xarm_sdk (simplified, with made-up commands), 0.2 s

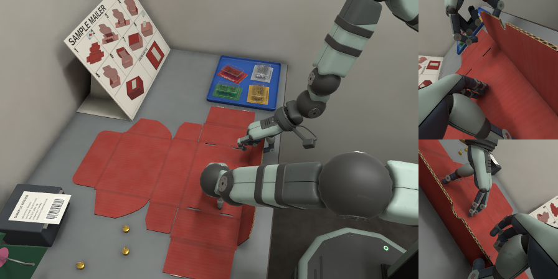R 502 -71 817, 14 3 -99, 96 22 14, 28, tips 13 12 90, 13 68 91, 5 37 62, -8 34 56. L 573 40 774, 0 -2 -100, -18 98 -2, 81, tips 13 11 103, 18 -89 104, 4 -88 106, -11 -90 102. Base. Camera 508 538 1504, 13 -67 -73, -98 -21 2
right.set_servo_cartesian([501.6, -71.1, 816.7, 172.0, 0.0, 103.0])
right.set_gripper_position(294)
right.move_thumb(13.0, 11.6, 90.3)
right.move_index(13.1, 67.7, 91.4)
right.move_middle(5.2, 36.6, 62.2)
right.move_ring(-8.2, 33.7, 55.5)
left.set_servo_cartesian([573.1, 40.1, 774.5, -179.1, 0.1, -169.5])
left.set_gripper_position(850)
left.move_thumb(12.9, 10.6, 103.2)
left.move_index(17.7, -89.0, 104.3)
left.move_middle(4.4, -88.3, 105.8)
left.move_ring(-10.6, -90.1, 102.1)
base.move(0.0, 0.0, 0.0)

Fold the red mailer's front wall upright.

right.set_servo_cartesian([501.8, -71.1, 816.6, 172.0, 0.0, 103.0])
right.set_gripper_position(290)
right.move_thumb(13.1, 11.3, 90.1)
right.move_index(13.1, 67.1, 91.3)
right.move_middle(5.2, 36.6, 62.1)
right.move_ring(-8.2, 33.6, 56.2)
left.set_servo_cartesian([586.5, 41.0, 778.5, -179.9, -0.2, -169.0])
left.move_thumb(12.6, 10.3, 103.3)
left.move_middle(5.4, -82.8, 106.9)
base.move(-0.1, 0.0, 0.0)
